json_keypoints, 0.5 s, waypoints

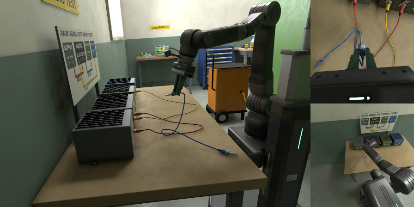R -74 485 184, -10 32 -94, 96 29 0, 15. Base. Camera -857 632 414, 94 -6 -33, -9 -99 -6
{"arm": {"points": [-62.4, 446.0, 297.0, -90.9, 479.9, 184.1, -57.5, 489.8, 184.0]}, "base": [0.0, 0.0, 0.000]}

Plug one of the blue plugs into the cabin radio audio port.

{"arm": {"points": [-47.8, 449.7, 292.1, -63.4, 488.5, 179.1, -43.4, 491.5, 179.2]}, "base": [0.2, 0.0, 0.000]}
